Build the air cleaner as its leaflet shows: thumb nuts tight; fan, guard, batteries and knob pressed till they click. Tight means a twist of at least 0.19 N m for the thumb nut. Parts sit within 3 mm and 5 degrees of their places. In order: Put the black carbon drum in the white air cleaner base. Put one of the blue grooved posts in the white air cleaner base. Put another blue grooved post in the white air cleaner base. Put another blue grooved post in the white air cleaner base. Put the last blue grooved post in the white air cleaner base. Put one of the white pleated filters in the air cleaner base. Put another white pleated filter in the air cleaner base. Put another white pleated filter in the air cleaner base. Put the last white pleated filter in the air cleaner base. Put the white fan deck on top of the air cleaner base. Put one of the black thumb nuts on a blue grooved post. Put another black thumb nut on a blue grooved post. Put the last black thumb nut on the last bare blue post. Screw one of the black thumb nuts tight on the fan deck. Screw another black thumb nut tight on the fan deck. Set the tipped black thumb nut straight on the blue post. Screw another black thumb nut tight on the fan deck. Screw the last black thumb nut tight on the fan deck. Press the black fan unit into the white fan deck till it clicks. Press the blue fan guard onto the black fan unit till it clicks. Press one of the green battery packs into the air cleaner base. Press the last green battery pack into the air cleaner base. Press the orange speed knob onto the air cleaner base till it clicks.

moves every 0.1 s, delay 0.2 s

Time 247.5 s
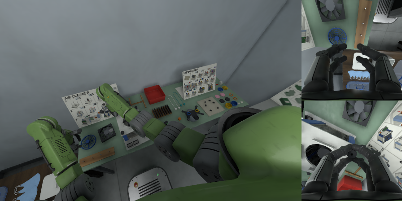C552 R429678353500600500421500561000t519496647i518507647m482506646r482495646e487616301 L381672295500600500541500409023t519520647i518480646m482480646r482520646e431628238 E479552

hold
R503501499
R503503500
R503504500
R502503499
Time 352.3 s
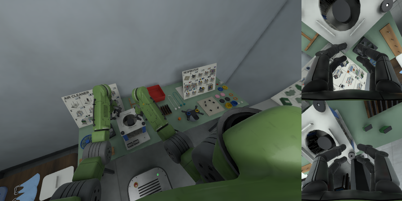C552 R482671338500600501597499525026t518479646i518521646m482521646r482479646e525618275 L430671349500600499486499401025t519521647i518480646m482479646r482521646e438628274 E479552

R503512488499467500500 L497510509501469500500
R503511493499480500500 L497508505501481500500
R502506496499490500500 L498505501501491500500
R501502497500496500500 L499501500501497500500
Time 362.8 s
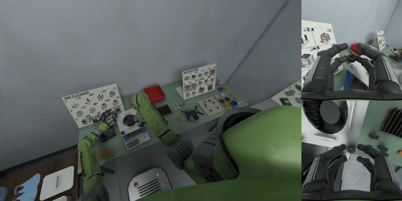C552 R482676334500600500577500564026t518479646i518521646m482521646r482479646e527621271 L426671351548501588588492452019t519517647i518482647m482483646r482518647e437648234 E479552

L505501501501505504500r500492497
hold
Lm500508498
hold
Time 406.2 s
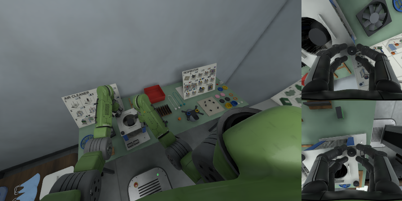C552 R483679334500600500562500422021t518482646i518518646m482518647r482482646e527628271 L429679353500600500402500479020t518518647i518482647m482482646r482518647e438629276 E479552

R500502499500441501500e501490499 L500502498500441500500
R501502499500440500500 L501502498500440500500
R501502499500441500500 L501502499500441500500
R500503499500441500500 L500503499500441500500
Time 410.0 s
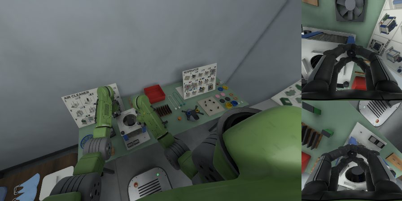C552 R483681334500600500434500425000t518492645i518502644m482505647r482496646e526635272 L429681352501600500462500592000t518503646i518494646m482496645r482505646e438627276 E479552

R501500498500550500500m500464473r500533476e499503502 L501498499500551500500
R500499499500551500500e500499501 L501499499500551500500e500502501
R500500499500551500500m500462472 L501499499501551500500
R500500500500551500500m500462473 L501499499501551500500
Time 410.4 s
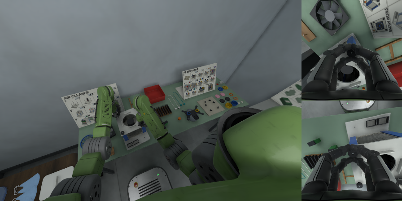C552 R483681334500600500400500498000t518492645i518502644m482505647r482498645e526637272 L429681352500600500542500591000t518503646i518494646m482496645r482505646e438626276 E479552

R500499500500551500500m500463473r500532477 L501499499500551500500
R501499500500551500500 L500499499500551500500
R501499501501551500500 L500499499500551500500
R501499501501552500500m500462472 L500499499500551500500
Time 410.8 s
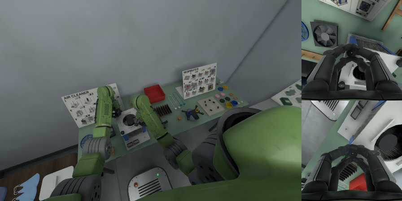C552 R483680334500600500419500558000t518492645i518502644m482505648r482499645e526639273 L429680353500600500588500548000t518503646i518494646m482496645r482505646e438625276 E479552

R501499502501548500500 L501499499500548500500
R502499502500531500500m500461471 L501499499500531500500
R502500501 L501499499500513500500
R502500500500502500500 Lt500477486i500534477m500531479r500466477
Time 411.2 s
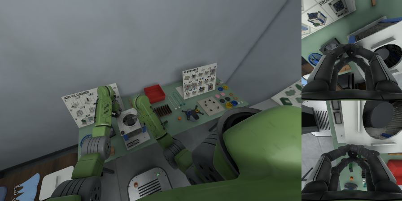C552 R482680334500600500474500596000t518492645i518502644m482507648r482499645e525641274 L429680353501600500598499481000t518503646i518494646m482496645r482505646e438623276 E479552

Lt500482490i500527484m500525485r500473484
hold
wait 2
L502498499
hold
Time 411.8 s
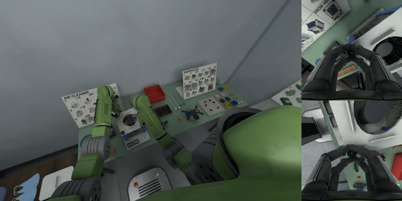C552 R482680334500600500479500598000t518492645i518502644m482507648r482499645e525641274 L429680352501600500597499476000t519504646i518494647m482496646r482505646e439623276 E479552

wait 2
R502498500500476500500t500520488i500474482m500464474r500528480 L501497499500476500500t500484491i500524486m500522487r500476486
R502497500500453500500t500508495i500490493m500481487r500512492 L501496499500453500500t500496496i500511493m500508494r500490493
R502496500500441500500t500495501i500509501m500502497r500491501 L501496499500442500500t500509500i500494499m500492500r500506499
R502496499501440500500t500489503i500518504m500510499r500483503 L501496499500441500500t500513500i500488500m500487501r500513500
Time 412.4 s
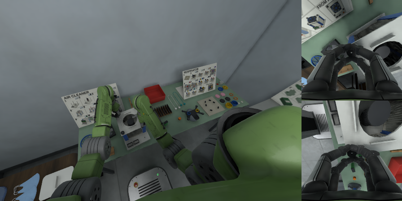C552 R483680334500600500450500586000t519493644i518500643m482508648r482499644e525640274 L429680352501600500600499508000t519505646i518494646m482495646r482505646e439624276 E479552

R502497499501440500500r500485503 L500496499500441500500t500511501
R501497500500440500500t500494501i500512503 L500496499500441500500r500508501
R500497500500441500500i500504501 L500498499499440500500
R500499499500441500500i500501500 L500499499499440500500
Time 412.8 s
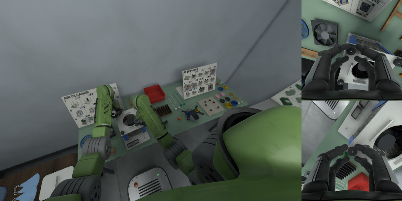C552 R483679334500600500402500519019t519483647i518517647m482517647r482483647e525637273 L429678353501600501560499580018t519517646i518483646m482483646r482517646e438625276 E479552

R500499499500441500500 L500500499500441500500
R500499498500441500500 L501499499500441500500
R500499498500441500500 L501499498500441500500
R500500499500440500500 L500499499500441500500
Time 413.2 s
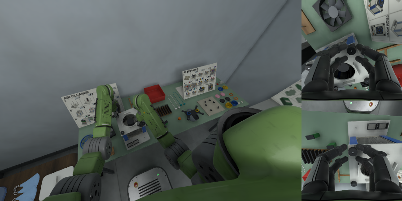C552 R483678334500600500427500431020t519482647i518518647m482518647r482482647e526634272 L429678353501600500469500595019t519518646i518482646m482482647r482518646e438627276 E479552

R501499499500441500500 L500499499500441500500
R501499499501441500500 L500499499500441500500
R500499499501441500500 L500499499500441500500
R500500499500441500500 L500500499500441500500
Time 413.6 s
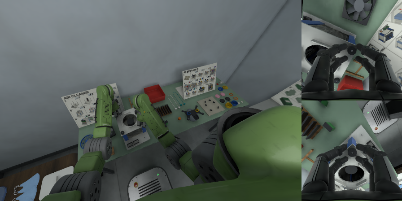C552 R483678334500600500493500400020t519482647i518518647m482518647r482482647e526630272 L429678353500600501413500550019t519518646i518482646m482482647r482518646e438628276 E479552

R500499499500441500500 L500499499500440500500
R500500499500441500500 L501499498500440499500
R500501498500441500500 L501500498500441499500
R501502498500441500500 L500502499500441500500
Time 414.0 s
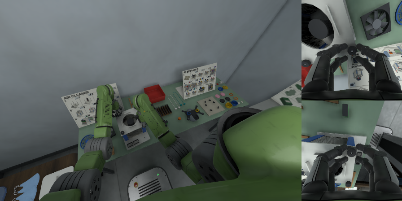C552 R482678334500600500570500429021t519482647i518518647m482518647r482482647e527627272 L429678353500600500405500468019t519518646i518482646m482482647r482518646e438629277 E479552

R501502499500441501500 L500502499500441500500
R501502499500441501500 L500502499500441500500
R500503499501440500500 L500503498500440500500
R500502499501441500500e500488500 L500502499500441500500
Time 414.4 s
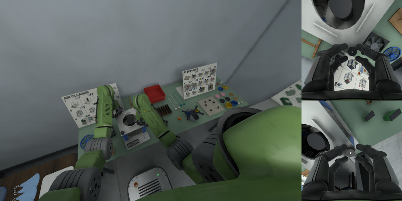C552 R483680334500600500599500516021t519482647i518518647m482518647r482482647e527624271 L429679352500600500471500404019t519518646i518482646m482482647r482518646e438630277 E479552

R500502499500445500500 L500501499500445500500
R500500499500451500500 L500500499500451500500
R500500499500466500500 L500500499501466500500
R501499499500482500500 L500499499501482500500
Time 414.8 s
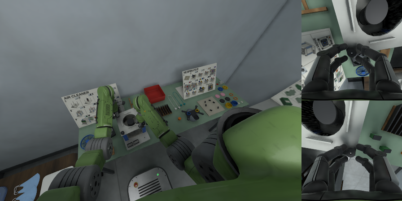C552 R483681334500600500562500579021t519482647i518518647m482518647r482482647e527620271 L429681353500600500544500410019t519518646i518482646m482482647r482518646e438630277 E479552

R501499499500493500500 L501499498500493500500
R500499499
R500499499 L500499499500499500500
hold
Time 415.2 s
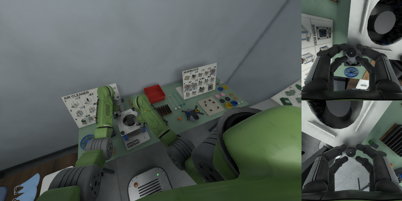C552 R483681334500600500553500585021t519482647i518518647m482518647r482482647e527619271 L429680352500600500553500415019t519518646i518482646m482482647r482518646e438630277 E479552

hold
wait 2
R500500499500501501500t500503500i500497500m500496500r500503500 L501499499500502500500t500498500i500502500m500503500r500498500
R500500499500505501500t500505500i500495500m500494500r500505500 L500500499500506500500t500495500i500504500m500505500r500496500
R501499499500522500500t500505500i500495500m500494500r500505500 L500500499500522500500i500504500m500505500r500496500
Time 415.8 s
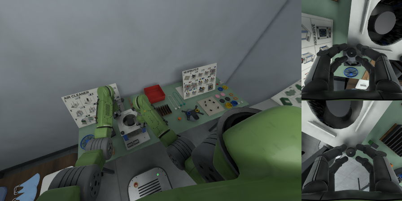C552 R483681334500600500554500584019t519483647i518518647m482517647r482483647e527620271 L429681353500600500553500415019t519517646i518483646m482482647r482518646e438630277 E479552

R501499499501540500500t500505500i500494500m500494500r500505500 L500499498500539500500t500495500i500505500m500505500r500496500
R500499499500549500500t500505500i500494500m500494500r500505500 L501499498500549500500t500495500i500505500m500505500r500496500
R500500499500551500500t500505500i500494500m500494500r500505500 L500499499500551500500t500495500i500505500m500505500r500496500
R500499499500551500500t500501500i500494500m500494500r500506500 L500500499500551500500t500495500i500505500m500505500r500495500
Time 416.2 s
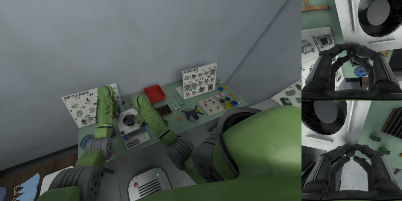C552 R483681334500600500586500550006t519489647i518511647m482510647r482489647e527622270 L429681352500600500508500400007t519511646i518488646m482489647r482513646e438630277 E479552

R500499499500551500500i500495500r500506500 L500499499500551500500t500495500i500505500m500505500r500495500
R500499499500551500500t500511495i500486493m500485492r500514493 L501499499500551500500i500505500m500504500r500495500
R500500500500551499500t500522489i500474483m500471482r500527483 L500499499500551500500m500503500r500495500
R500499500500551500500t500527484i500466475m500463472r500535474 L500500499500551500500t500493496i500511495m500510495r500490495
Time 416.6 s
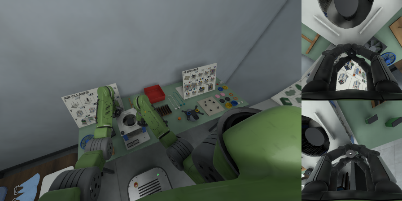C552 R483681334500600500596500471000t519493646i518504646m482504646r482495646e527625271 L429681353500600500433500426000t519506647i518492647m482494647r482508647e438630277 E479552

R501499500500551500500m500465475r500533477 L501500499500551500500t500483491i500523487m500523487r500477487
R501499501500551500500i500467476r500532477 L501499499500551500500t500475485i500535477m500534477r500466477
R501499501500551500500 L501499499500551500500t500474484i500537474m500536474r500464475
R501499501501551500500 L501499499500551500500m500533476r500467477
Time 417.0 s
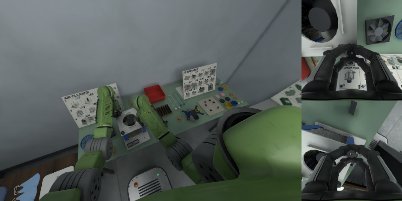C552 R483681334499600500559500420000t519494646i518504645m482504646r482496645e527629271 L429681353500600500402500481000t519504646i518494647m482498645r482504645e438629277 E479552

R501499501500551499500m500464474 L501499499500551500500i500535475
R502499501500551499500 L501500499500551500500t499477485
R502499501500551500500 L501500499501551500500r500466476
R503500500500552500500 L501499499501551501500
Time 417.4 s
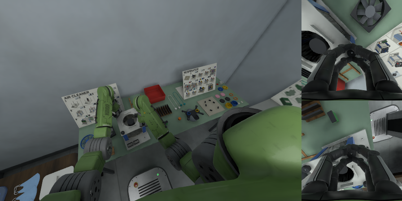C552 R482681334500600500482500402000t519494646i518504645m482505647r482496645e527632272 L429681353501600500419501559000t519502645i518494647m482497645r482506646e438628277 E479552

R503500500500552500500e499504502 L501499499500551501500i500537474
R502500499500551500500e500500501 L501499499500551500500e500500502
R502500500500551500500 L501499499500551500500
R502500499500551500500i500469478 L501499499501551500500
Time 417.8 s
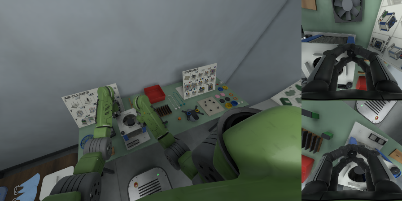C552 R483681334500600500426500432000t519496645i518502645m482505647r482496645e527634272 L429681352500600500470500595000t519502645i518493647m482497646r482506646e439628276 E479552

R502499499500551500500 L501498499500551500500
R500499499500551500500 L501499499500551500500
R500500499500551500500 L501499499500551500500m500534475
R500499500500551500500i500468477 L501499500501551500500
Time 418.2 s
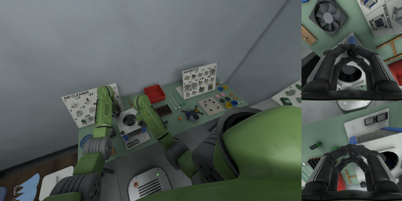C552 R483681334500600500400500499000t519495645i518502645m482504647r482498644e526636272 L429680352500600500541500591000t519502645i518493647m482497646r482506646e438627276 E479552

R500499500500551500500m500464473 L501499500501551500500
R500499501500551500500 L501499499500551500500
R501500501500551500500 L501499499500551500500
R501500501500551500500 L501499500500551500500
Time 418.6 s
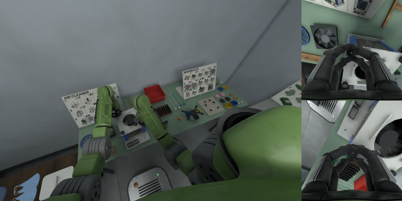C552 R483680334500600500425500566000t519494646i518503645m482506647r482497644e526639273 L429680353500600500592500540000t519502645i518493647m482497646r482506646e438625276 E479552

R501500501500548500500 L501499499500548500500
R502500501500531500500 L501499499500531500500
R502499501501513500500
Lt499479487i500535477m500531479r500468479
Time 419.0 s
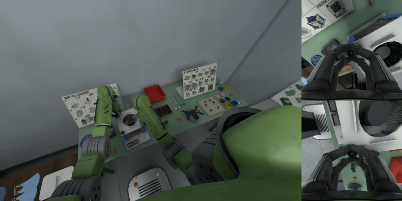C552 R483681334500600500477500597000t519494646i518503645m482506647r482498644e525641274 L429680353501600500598499479000t519502645i518493647m482497646r482506646e439623276 E479552

Lt499485491i500527484m500523486r500476486
R502499500500499500500 Lt499490495i500520490m500516491r500483491
R502499500500495500500i500468478r500530479 L501499499500497500500i500519490
R502498500500476500500t499517490i500478486m500472482r500521487 L501498499500477500500t500495497i500512493m500509494r500489494
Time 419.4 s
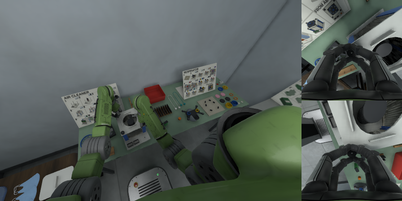C552 R483680334500600500480500598000t519494646i518503645m482506647r482498644e525641274 L429680353501600500598499478000t519503646i518493647m482497646r482507646e439623276 E479552

R502497500500454500500t499501498i500498497m500494494r500501498 L501497499500455500500t500506500i500499498m500496499r500501499
R503496500500442500500t499490501i500513501m500510499r500487502 L501496499500443501500t500514500i500490499m500487500r500510500
R503496500501439500500t500486502i500517503m500511500r500485503 L501495499500441501500t500513501i500489500m500488501r500511501
R502497499501439500500i500515503m500510501r500488502 L501496499500441500500
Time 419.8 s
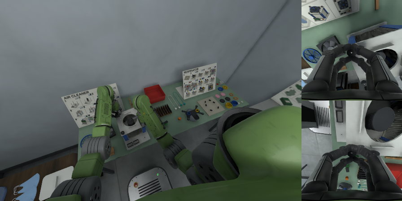C552 R483680334500600500434500575000t518492645i518505644m482508646r482494644e526639273 L429680352501600500595499530003t519510646i518491646m482491645r482509645e439624276 E479552

R501497498500440500500r500494501 L501496499500441500500
R500497499500441499500t500499500i500502500 L500497499500441500500
R500499499500441499500 L500499499500441500500m500499500
R500499499500440500500i500499500 L500500499500441500500
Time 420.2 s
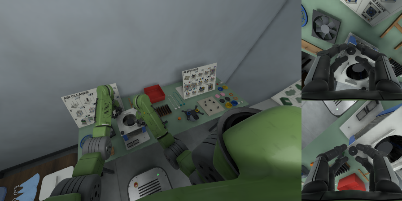C552 R483678334500600500401500488021t519482647i518519647m482518647r482482647e526636273 L429678352500600500531500595020t519518647i518482646m482483646r482517647e438626276 E479552

R500499499500440500500 L500499499500441500500
R500499499500441500500 L500499499500441500500
R500500499500441500500 L500499498500441500500
R501500499500441500500e501488499 L500499499500441500500
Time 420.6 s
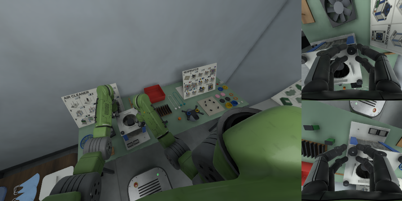C552 R483678334500600500435500424021t519482647i518518647m482518647r482482647e526632272 L429679353500600500459500591020t519518647i518482646m482482646r482518647e438627276 E479552

R500499499500441500500 L500499499500441500500
R500499498500441500500 L500499499500441500500
R500500498501441501500 L501500498500441500500
R500499499500440501500 L501499499500441500500
